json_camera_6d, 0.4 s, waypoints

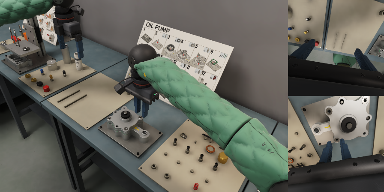R -10 55 783, -3 79 61, -76 -41 51, 23. L -293 -184 891, -3 79 61, 77 41 -49, 110. Base. Camera 1388, 3 -79 -61
{"right": {"position": [-0.010, 0.055, 0.783], "rotation": [-0.652, 0.445, -0.614, -0.758, -0.412, 0.505], "gripper": 0.023}, "left": {"position": [-0.293, -0.184, 0.891], "rotation": [0.639, -0.450, 0.623, 0.768, 0.409, -0.492], "gripper": 0.110}, "base": [0.000, 0.000, 0.000]}

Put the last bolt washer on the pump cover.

{"right": {"position": [0.011, 0.052, 0.768], "rotation": [-0.807, 0.293, -0.512, -0.582, -0.540, 0.608], "gripper": 0.023}, "left": {"position": [-0.293, -0.184, 0.891], "rotation": [0.639, -0.450, 0.623, 0.768, 0.409, -0.493], "gripper": 0.110}, "base": [0.000, 0.000, 0.000]}
